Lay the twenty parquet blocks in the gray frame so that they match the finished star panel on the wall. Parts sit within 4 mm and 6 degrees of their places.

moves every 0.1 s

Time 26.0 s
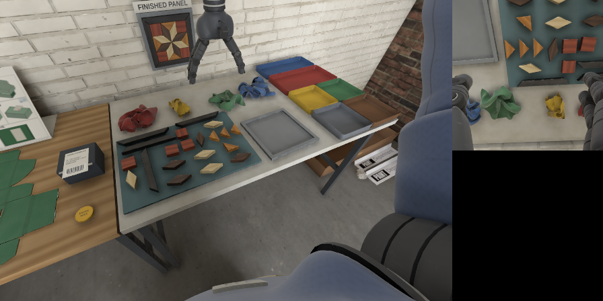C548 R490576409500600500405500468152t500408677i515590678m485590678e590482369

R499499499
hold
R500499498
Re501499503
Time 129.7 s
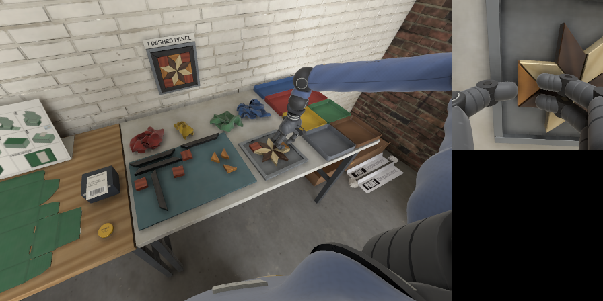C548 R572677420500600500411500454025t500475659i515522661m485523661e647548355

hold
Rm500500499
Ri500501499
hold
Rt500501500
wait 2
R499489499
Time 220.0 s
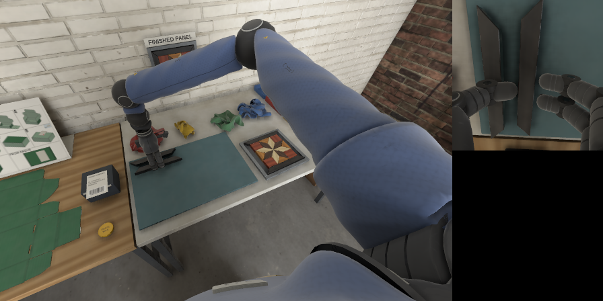C548 R418672387500600500543500410026t500475659i515524660m485524661e519547388

R500508499
R500509498
R500507499
R500505499
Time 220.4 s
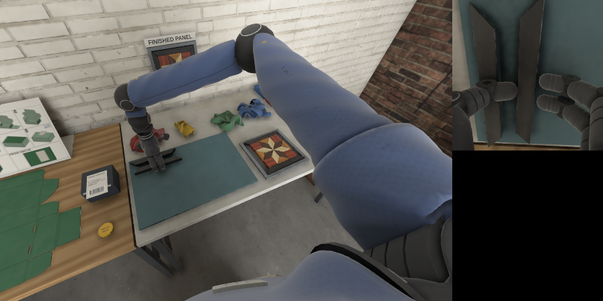C548 R418676387500600500543500410026t500475659i515524660m485524661e519549388

hold
hold
hold
Rt500505500i500495500m500494500
hold
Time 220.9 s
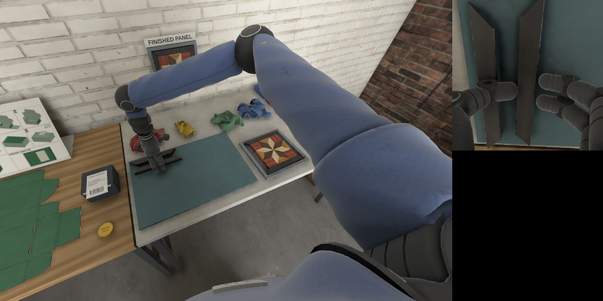C548 R418677387500600500543500410022t500477659i515522660m485521661e519550388

Ri500495500
Rt500498500i500495500m500494500
Rt500500499i500498499m500498499
Rt500502498m500497498
R499498499m500499498
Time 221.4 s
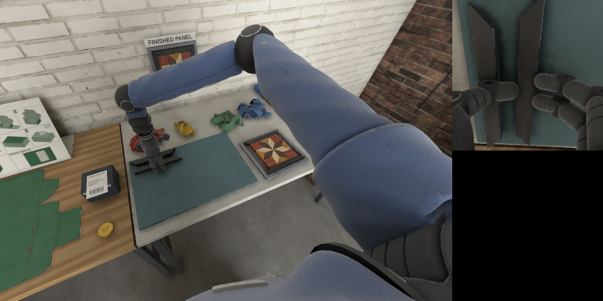C548 R418677387500600500543500410018t500477659i515518660m485518660e519550388

R499494499t500505498i500498499m500498499
R499488499t500505498i500497499m500497499
R499483499t500505498m500496499e500489500
R499483499t500506497i500496498m500495498
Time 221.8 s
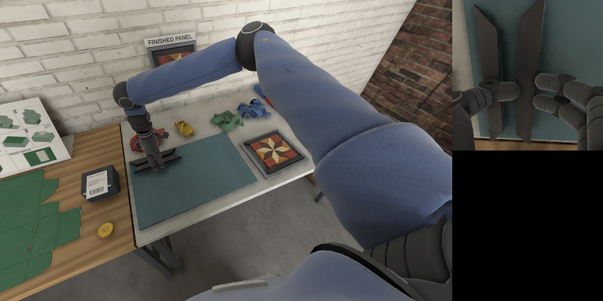C548 R418673387500600500543500410018t500478659i515519660m485518661e519547388

R498485499i500495498
R499490499t500507497m500494498
hold
hold
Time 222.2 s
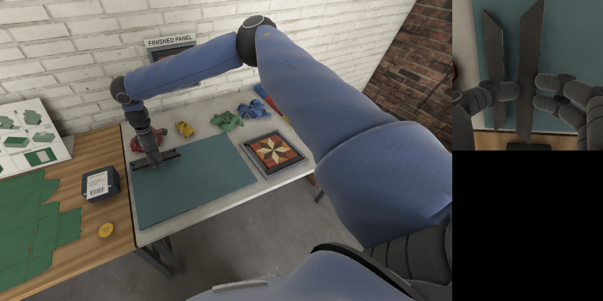C548 R418669388500600500543500410018t500478659i515519660m485518661e519545388

Rt500508496i500493497m500493497
Rt500509495m500492496
R502496498500501500500
R508491499500503500500t500510495i500492497m500491496e507492501
R520486501500508500500e516479502
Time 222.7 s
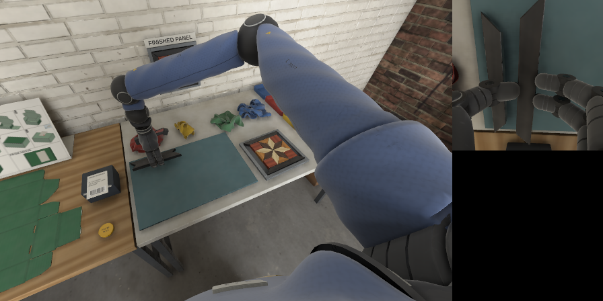C548 R420668387500600500541500409017t500478659i515519661m485518661e521543388

R535482503500514500500e530477504
R548483504500519500500
R558490505500522500500
R562496506499523499500
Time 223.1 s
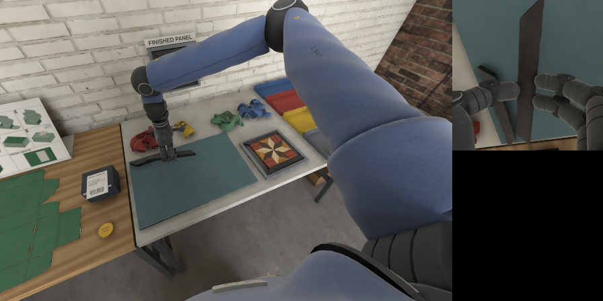C548 R439662390499600501515501401017t500478660i515518661m485518661e541536391

R563499506499523499500e560504502
R562499505500523499500e561503499
R561497504500524499500e561503496
R561497504499524499500e560498493
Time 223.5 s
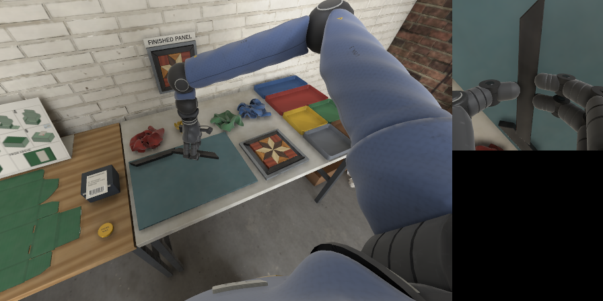C548 R467661393500600501480500402017t500478660i515518661m485518661e568537391

R563498505499523499500e556486489
R564499505500523499500e556489487
R563499503500523500500e559501484
R563499504500524500500e560506481
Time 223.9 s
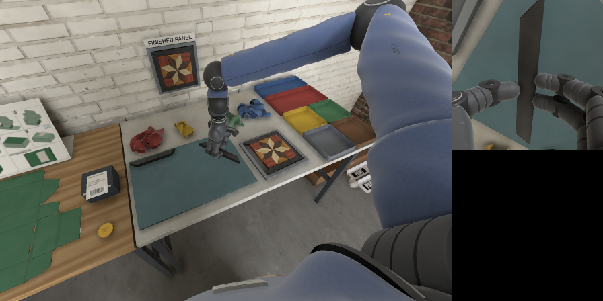C548 R494662395499600501447500415017t500478660i515518661m485518661e594534385

R562499505499524499500e558506479
R559499505499522499500e555506477
R558502505500522499500e553506475
R550509503500519499500e543510478
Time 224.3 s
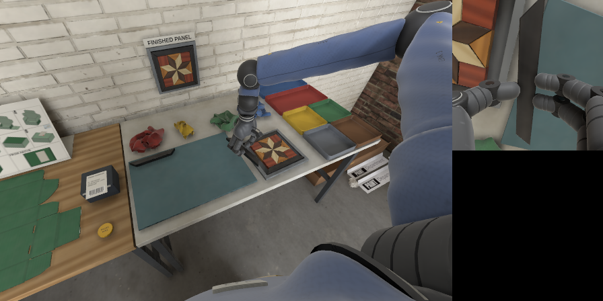C548 R521662398500600500421500439017t500478660i515518661m485518661e618536375

R539514503500515499500e532513483
R526518502500510499500e519513490
R514516501500505500500e511511494
R505511501501502500500e504507498
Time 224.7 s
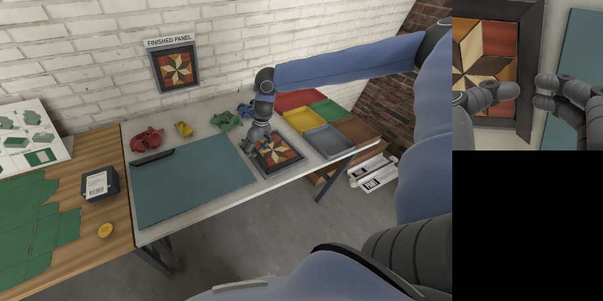C548 R533670400499600499412499453017t500478660i515518661m485518661e627541370

R502505500
R500501499
Rt500511494i500492496
hold
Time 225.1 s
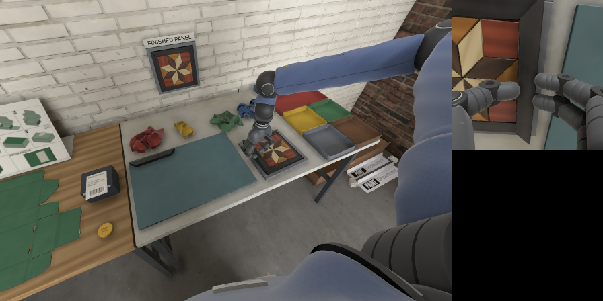C548 R534672400500600500411500453017t500478660i515518661m485518661e628542370

hold
R499502499
R499506499501500500500
R500506499
R501502500502500501500
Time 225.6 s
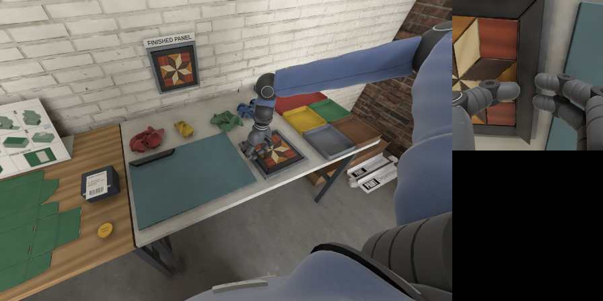C548 R534674400500600501412500453017t500478660i515518661m485518661e628543370

R502499500
R502499500
R501500500502500501500
R500501499
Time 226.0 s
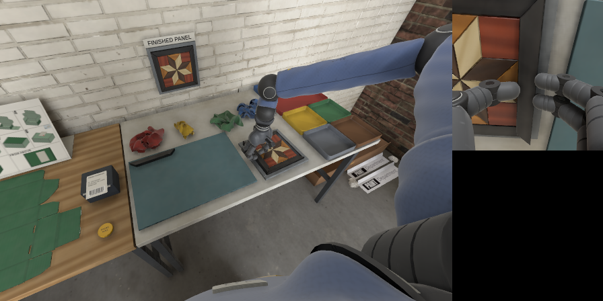C548 R535675400498600503412500453017t500478660i515518661m485518661e630544369

R500500497
R500500496
R500500497499500499500
R499501498498500499500
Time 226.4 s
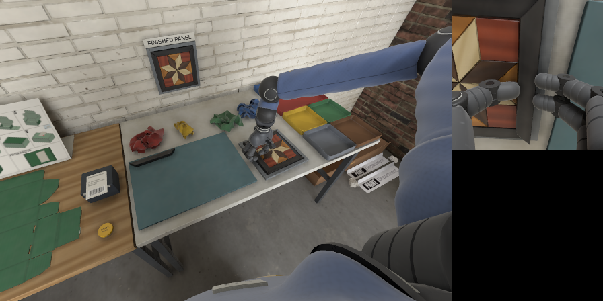C548 R535675400498600503411500453017t500478660i515518661m485518661e630544369

R499501499498500499500
R499501499498500499500
R499500499
R499499499499500499500
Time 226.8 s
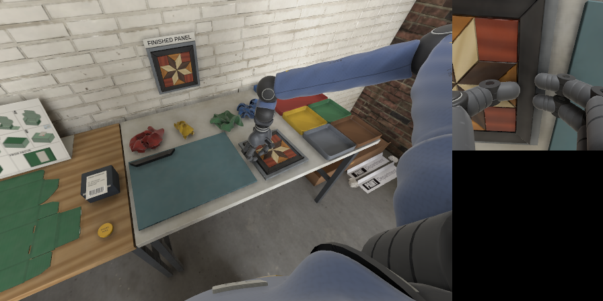C548 R535677400499600500411500453017t500478660i515518661m485518661e628544370

hold
hold
Rt500508495i500494497m500494497
Rt500503498i500498499m500498499
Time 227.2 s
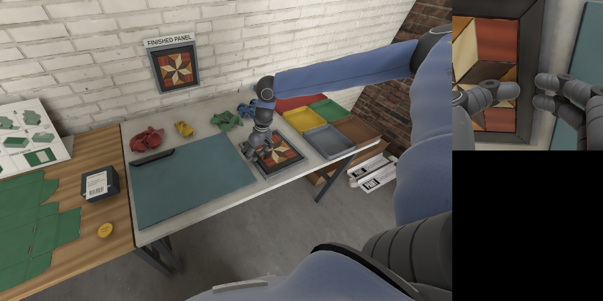C548 R535677400500600500411500454017t500478660i515518661m485518661e627544370

Rt500499500i500501500m500501500
Rt500498500i500502500m500502500
Rt500496500i500504500m500504500
Rt500496500i500506500m500506500
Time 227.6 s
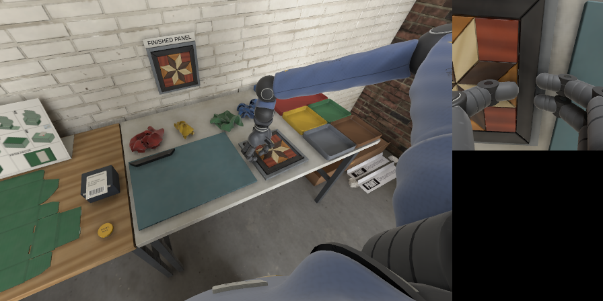C548 R535677400500600500411500454022t500476660i515521661m485521661e627544370

Ri500504499m500504499
Rt500499499
Rt500500499
hold
hold
Rt500501500
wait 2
R500489498
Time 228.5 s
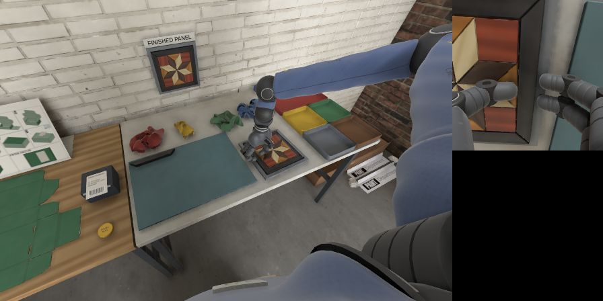C548 R535677400500600500411500453026t500475658i515524660m485524660e627544370

R499480498
R494474498501498500500e499488499
R485473499500496500500e492486504
R468480498500490500500e478490513
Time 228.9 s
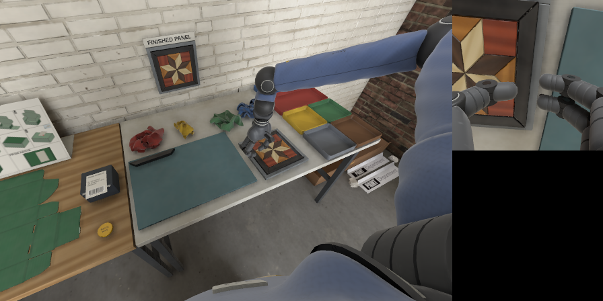C548 R532667400500600500413500451026t500475658i515524660m485524660e627539370

R451490498500483500500e459494523
R439496498500478499500e447495528
R433497497500476500500e442496527
R432498496500476500500e439498525
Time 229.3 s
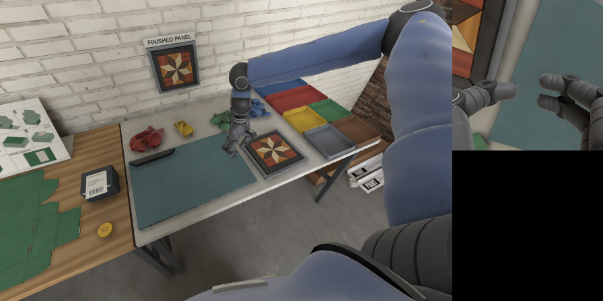C548 R508664399500600500432500427026t500475658i515524660m485524660e605535381

R434498497500476500500e437499522
R432498499500476500500e435499519
R433498500500477501500e437499514
R430498500500476501500e435499511
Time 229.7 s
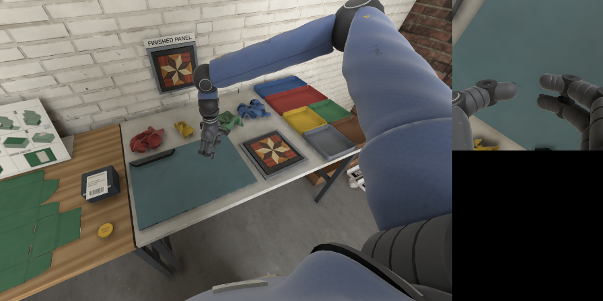C548 R479665398501600499462500408026t500475658i515524660m485524660e576535389

R430498499501476501500e435500508
R432498499501476501500e435500504
R433499499501476501500e436501501
R434499499501477500500e435499497
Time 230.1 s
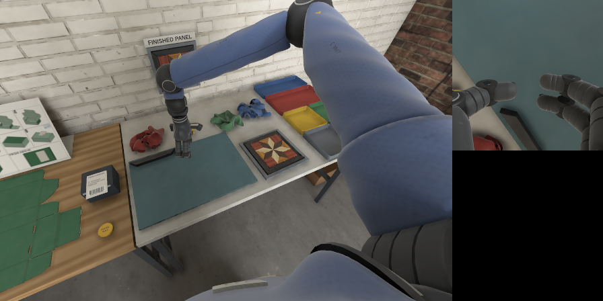C548 R449664398500600499498499400026t500475658i515524660m485524660e547533391

R433498498501477501500e435500494
R434501496500477501500e436503491
R438503498501478501500e438503488
R450508499501483501500
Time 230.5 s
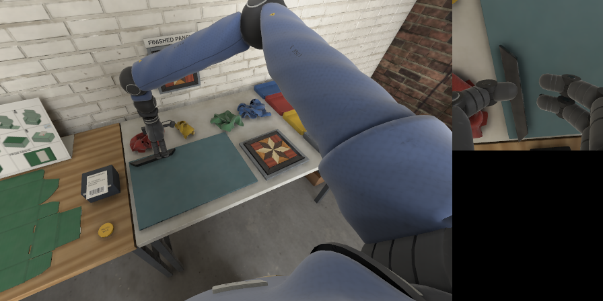C548 R421665398501600499532499405026t500475658i515524660m485524660e519533387

R462512498501487501500
R479513499501492501500
R491511499
R498507499
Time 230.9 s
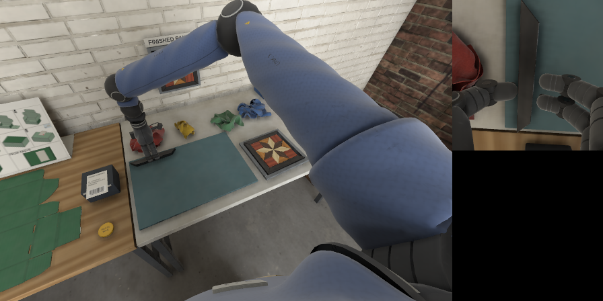C548 R410671397500600500545499411026t500475658i515524660m485524660e507537384

R500504499501500500500
hold
R499500499500500500500
hold
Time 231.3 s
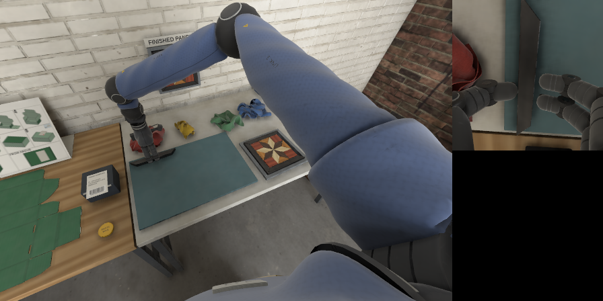C548 R410672397500600500545500411026t500475658i515524660m485524660e507538384

hold
hold
hold
R500504498
R501509498
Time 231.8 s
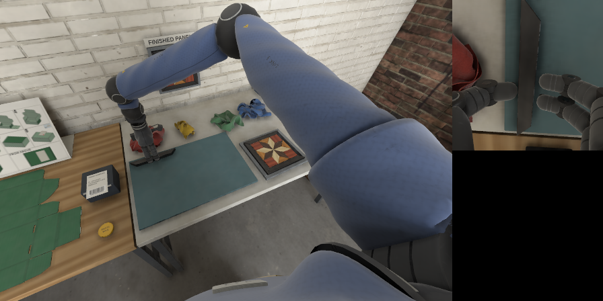C548 R410673397500600500545500411026t500475658i515524660m485524660e507538384

R500510499
R500507500
R500504499
R499501499
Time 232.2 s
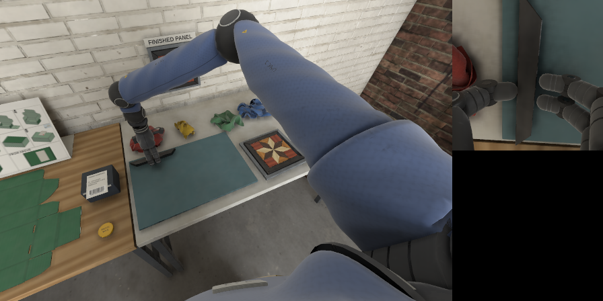C548 R410677397500600500545500411026t500475658i515524660m485524660e506541384

hold
hold
Rt500504500i500496500m500496500
Rt500505500i500495500m500495500
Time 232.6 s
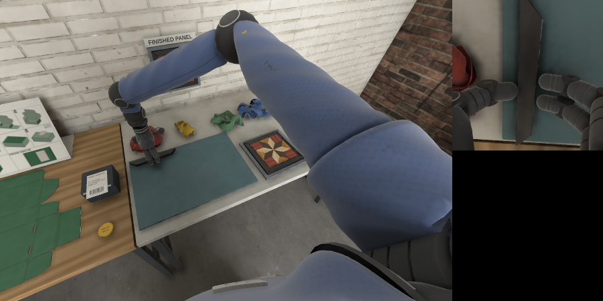C548 R410677397500600500545500411023t500477658i515522660m485522660e506541384

Ri500495500m500495500
Rt500498500i500495500m500495500
Rt500500499i500499499m500498499
Rt500502499i500499499
R500499499t500504498i500499499m500499499
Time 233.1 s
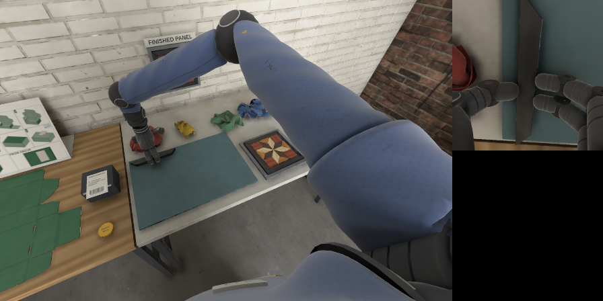C548 R410677398500600500545500411019t500478658i515519660m485519660e506541384

R500495499
R499491498
R499485498t500503499i500498499m500497499
R499481499t500504499i500497499
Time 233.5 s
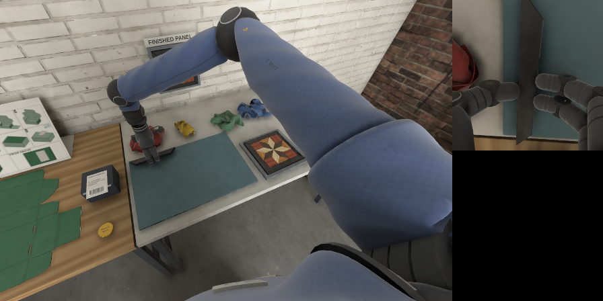C548 R410674397500600500545500411018t500478658i515519660m485519660e507539384

R499482499
R499486499t500505498i500496499m500496499
R499492499t500506497i500495498m500495498
hold
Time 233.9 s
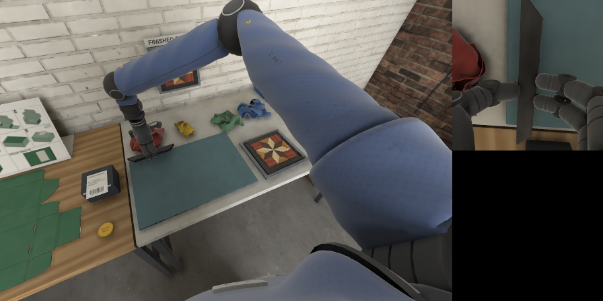C548 R410668397500600500545500411018t500479659i515519660m485519660e508535384

Rt500507496m500494497
R500499499
R501498499t500508496i500493497m500493497
R505493499500502500500
R512488500500504500500
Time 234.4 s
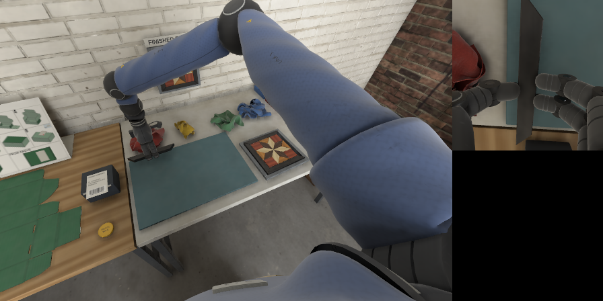C548 R411667397500600500544500410018t500479659i515519660m485519660e509535384

R531484502500508500500t500510495i500492497m500492497e531491508
R549484505500512500500e548489511
R561487508500515500500e560493512
R567491509500517500500e563497510
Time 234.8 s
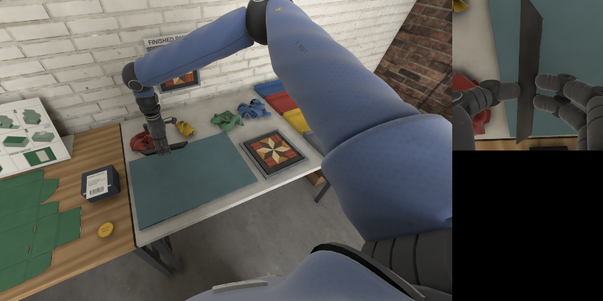C548 R430662400500600500528501404017t500479659i515519661m485519661e529530389

R568496509499518500500e563500507
R566500507499518499500
R568501509499518499500
R567501510499518499500
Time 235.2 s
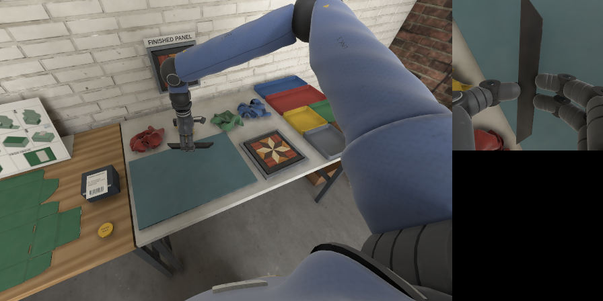C548 R459661404499600500501500400017t500479659i515519661m485519661e558530391

R568500510500518499500e564502494
R568498509500517499500e562501491
R569497508500518499500e562503488
R567498508500518499500e561504485
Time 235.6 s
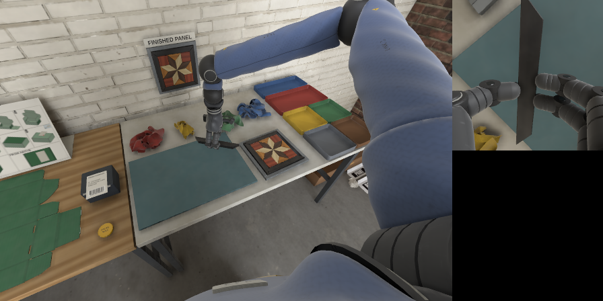C548 R489661409499600500474500403017t500479659i515519661m485519661e586531387

R566500507500517499500e559504482
R565499507500517500500e555505480
R566499507499517500500e556505477
R568498508499518499500e554507475
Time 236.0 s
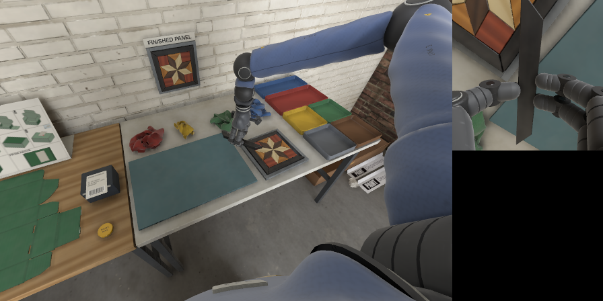C548 R518662413499600500450500414017t500479659i515519661m485519661e612533378

R567498508500518499500e551507473
R567498509500518499500e549505471
R567498510500517499500e545507471
R568500510500517499500e541508471
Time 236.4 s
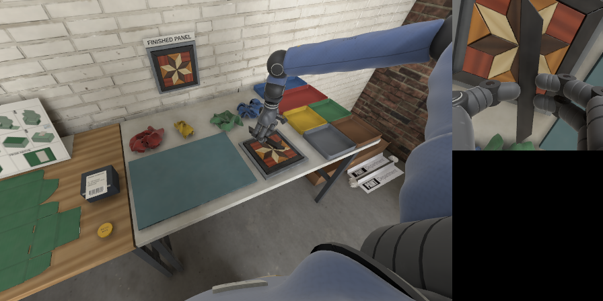C548 R548661418499600500428499430017t500479659i515519661m485519661e634535365

R566502509500517499500e538509471
R561504508501516499500e533511473
R547509506501513499500e522510481
R535514504500510499500e514509488
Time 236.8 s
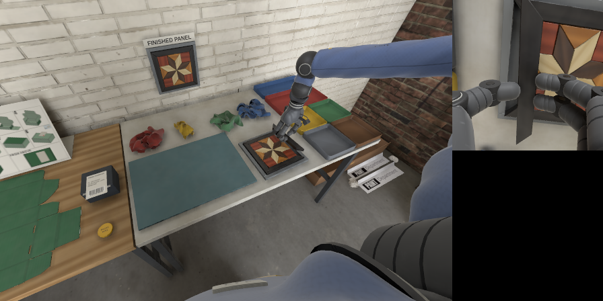C548 R574665422499600500414499449017t500479659i515519661m485519661e648539354

R519516502500506499500e504509497
R508513501
R502508499
R500502499
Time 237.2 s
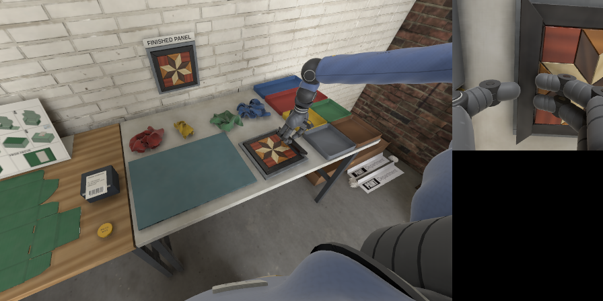C548 R580671423500600500411500454017t500479659i515519661m485519661e649541352

R499500498
hold
R499498499
hold
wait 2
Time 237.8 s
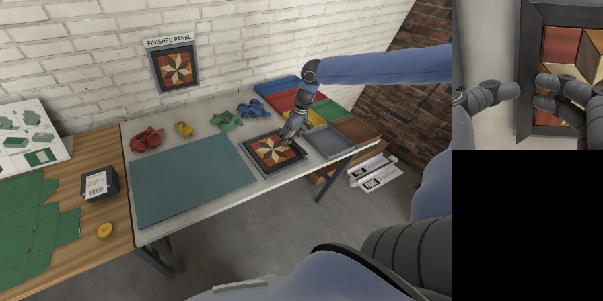C548 R580671423500600500411500454017t500479659i515519661m485519661e649542352

hold
R499497499
hold
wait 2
R499503499501500500500
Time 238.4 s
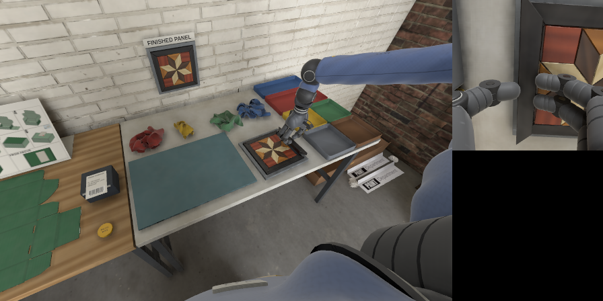C548 R580671423500600500411500454017t500479659i515519661m485519661e649541353

R497506499501500501500
R496505498501501501500
R496502497
R496500497502500500500
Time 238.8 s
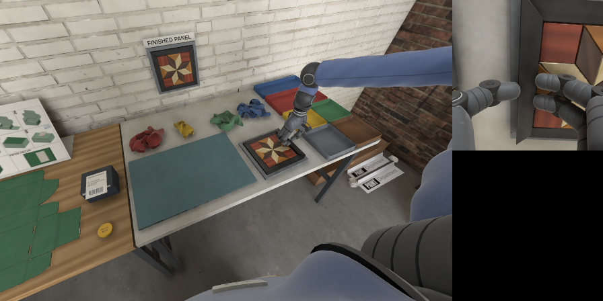C548 R578674423499600501411500455017t500479659i515519661m485519661e649543353

R496499498
R498500498502500501500
R499501499502500502500
R501501498
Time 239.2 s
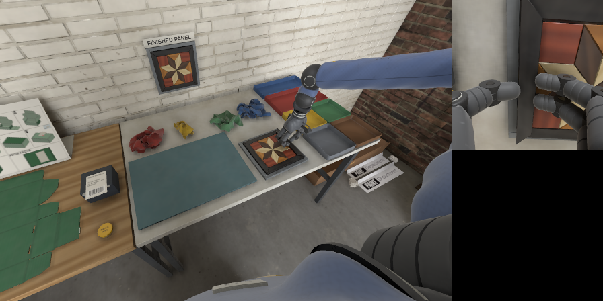C548 R578675423498600504411500454017t500479659i515519661m485519661e651544351

R501500496
R500500497499500499500
R499500498498500498500
R499500499497500498500
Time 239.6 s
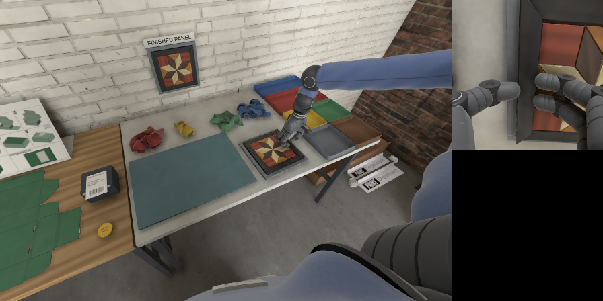C548 R578676422499600503411500454017t500479659i515519661m485519661e650544352

R499500499
hold
R500498499499500500500
hold
